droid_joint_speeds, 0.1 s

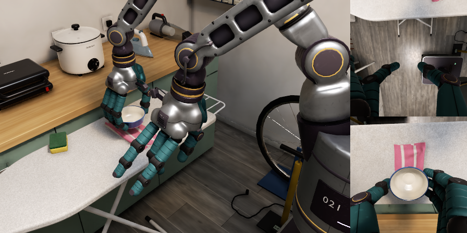R joints 52 24 -14 100 -5 38 -60, 308 -797 964, -1 0 -100, 100 -2 -1, 109, tips 0 -70 232, 37 58 235, 0 67 235, -37 60 235. L joints -48 51 7 97 -27 40 72, 466 -396 1065, 10 -16 -98, -99 2 -10, 59, tips 0 45 232, 37 -164 206, 0 -42 235, -37 -165 206. Torso joints 164. Camera 963 128 1709, -58 -59 -56, -70 71 -2

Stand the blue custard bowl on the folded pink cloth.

[0.03, 0.12, 0.01, -0.01, 0.03, -0.11, -0.02, 0.53, 0.000, 0.000, 0.000, 0.000, 0.000, 0.000, 0.000, 0.000, 0.000, 0.000, 0.000, 0.000, 0.00, 0.00, 0.00, 0.00, 0.00, 0.00, 0.00, 0.71, 0.000, 0.000, 0.000, 0.000, 0.000, 0.000, 0.000, 0.000, 0.000, 0.000, 0.000, 0.000, 0.000]
